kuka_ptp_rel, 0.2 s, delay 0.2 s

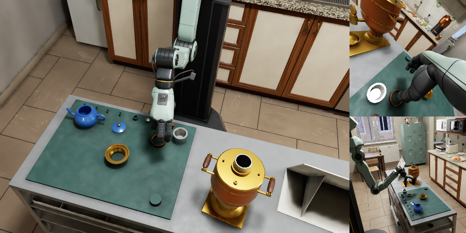R joints -3 9 120 6 -92 -7, 586 68 142, 0 1 -100, 98 22 0, 76, tips 19 9 149, 30 103 150, 8 103 150, -13 49 79. Torso joints 691. Base. Camera 1274 298 1093, -61 -18 -77, -33 94 4

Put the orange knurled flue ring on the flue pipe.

PTP_REL {A1 2.42, A2 -2.21, A3 -2.66, A4 3.02, A5 4.54, A6 -5.23}
GRIP(75.9)
